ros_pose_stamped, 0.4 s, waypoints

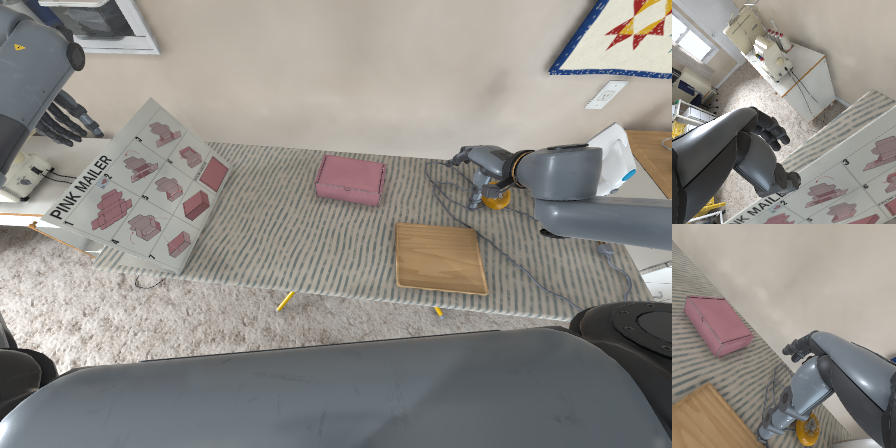R 471 -332 1147, 15 0 -99, 99 9 15, 96, tips 17 -13 122, 29 106 123, 6 107 125, -18 107 121. L 642 541 1208, -5 -20 -98, -23 -95 21, 44, tips 17 -16 123, 26 -77 125, 6 -77 125, -15 -78 121. Base. Head -5 59. Camera 117 -5 1592, 51 -4 -86, -8 -100 0
right_pose: {position: {x: 0.4706, y: -0.3316, z: 1.1471}, orientation: {x: 0.674, y: 0.735, z: 0.049, w: 0.056}}
right_gripper: {position: 0.0960}
right_thumb: {thumb_x: 0.0169, thumb_y: -0.0129, thumb_z: 0.1219}
right_index: {index_x: 0.0291, index_y: 0.1062, index_z: 0.1234}
right_middle: {middle_x: 0.0056, middle_y: 0.1069, middle_z: 0.1249}
right_ring: {ring_x: -0.0180, ring_y: 0.1067, ring_z: 0.1213}
left_pose: {position: {x: 0.6423, y: 0.5406, z: 1.2077}, orientation: {x: 0.987, y: -0.118, z: -0.015, w: 0.103}}
left_gripper: {position: 0.0442}
left_thumb: {thumb_x: 0.0170, thumb_y: -0.0163, thumb_z: 0.1233}
left_index: {index_x: 0.0263, index_y: -0.0769, index_z: 0.1246}
left_middle: {middle_x: 0.0056, middle_y: -0.0771, middle_z: 0.1246}
left_ring: {ring_x: -0.0153, ring_y: -0.0776, ring_z: 0.1210}
base: {forward: 0.0000, left: 0.0000, turn_left: 0.000}
head: {pan: -0.079, tilt: 1.032}

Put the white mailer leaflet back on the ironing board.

right_pose: {position: {x: 0.4708, y: -0.3313, z: 1.1471}, orientation: {x: 0.674, y: 0.735, z: 0.051, w: 0.054}}
right_thumb: {thumb_x: 0.0170, thumb_y: -0.0132, thumb_z: 0.1216}
right_index: {index_x: 0.0292, index_y: 0.1058, index_z: 0.1236}
right_middle: {middle_x: 0.0056, middle_y: 0.1064, middle_z: 0.1248}
right_ring: {ring_x: -0.0179, ring_y: 0.1064, ring_z: 0.1213}
left_pose: {position: {x: 0.6421, y: 0.5375, z: 1.2045}, orientation: {x: 0.988, y: -0.119, z: -0.013, w: 0.102}}
left_thumb: {thumb_x: 0.0170, thumb_y: -0.0173, thumb_z: 0.1233}
left_index: {index_x: 0.0262, index_y: -0.0764, index_z: 0.1246}
left_middle: {middle_x: 0.0056, middle_y: -0.0764, middle_z: 0.1248}
left_ring: {ring_x: -0.0155, ring_y: -0.0766, ring_z: 0.1210}
base: {forward: -0.0001, left: 0.0000, turn_left: 0.000}
head: {pan: -0.065, tilt: 1.014}
